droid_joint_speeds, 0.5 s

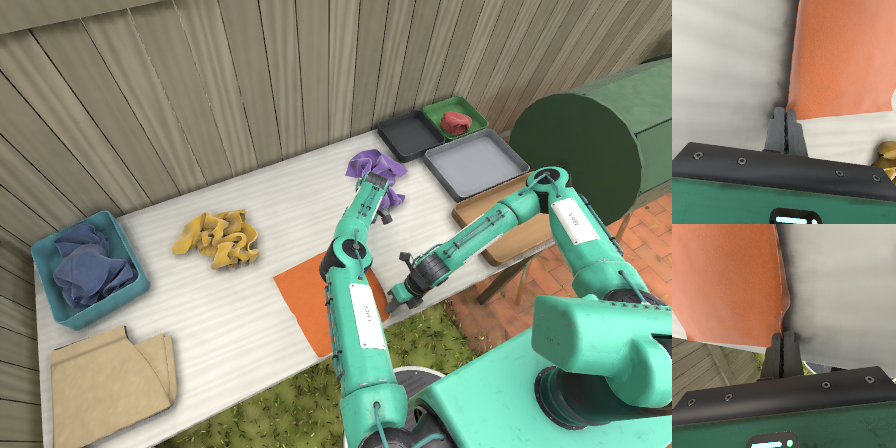R joints 75 32 -113 122 57 -44 99, 386 -4 20, 0 47 -88, 0 -88 -47, 2. L joints 78 -14 -117 32 95 -97 -129, 653 -7 20, -23 46 -86, -1 88 47, 2. Torso joints 665. Base. Camera 144 320 1067, 47 -25 -85, -44 -90 2

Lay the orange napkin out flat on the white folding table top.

[0.01, 0.00, -0.02, 0.00, 0.00, 0.02, 0.00, 0.84, -0.01, -0.02, 0.00, -0.04, 0.00, -0.01, -0.02, 0.83, 0.005, 0.000, 0.000, 0.000]
